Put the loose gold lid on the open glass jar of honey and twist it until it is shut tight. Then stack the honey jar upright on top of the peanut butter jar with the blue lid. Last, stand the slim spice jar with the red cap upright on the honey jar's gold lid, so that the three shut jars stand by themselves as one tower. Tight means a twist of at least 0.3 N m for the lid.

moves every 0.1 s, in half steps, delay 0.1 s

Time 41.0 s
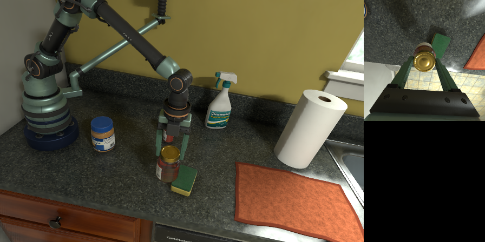C535 R507614365500600500600500492058

R541498506
R539500508
R537504509
R531508505
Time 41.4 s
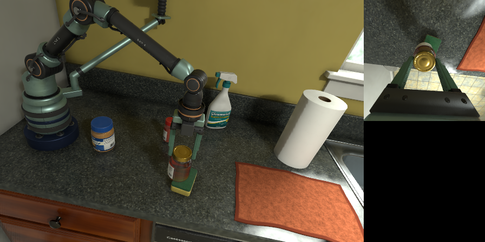C535 R516614367500600500600500492058

R520512502
R510510501
R504504502
hold
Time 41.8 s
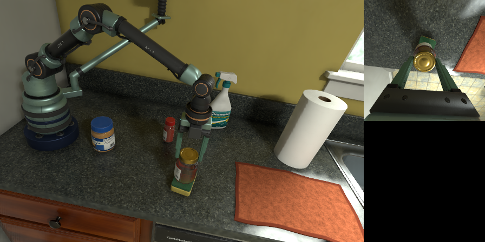C535 R519616368500600500600500492058

hold
hold
R502504500
R502510500
R500510500
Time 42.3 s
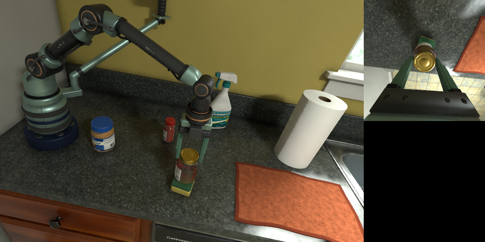C535 R520618368500600500600500492058

R496510500500500502500
R494514503
R494516503
R494516503500500504500
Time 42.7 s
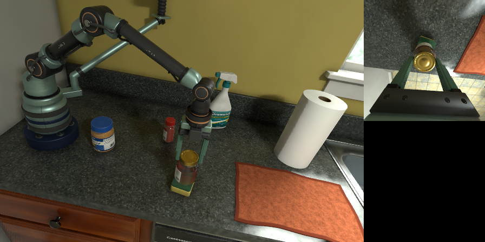C535 R520619368500600500600500492058

R494514503500502504500
R494514503500506504500
R494514501500508502500
R494512501500510502500
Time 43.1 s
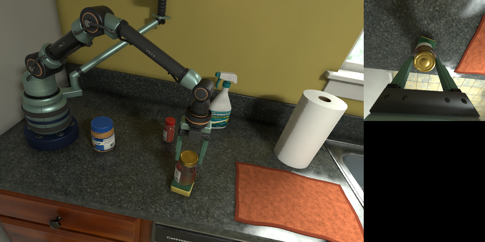C535 R519619368500600500599500489058

R494512503500512504500
R496512502500512504500
R496512502500510502500
R494512503500506502500
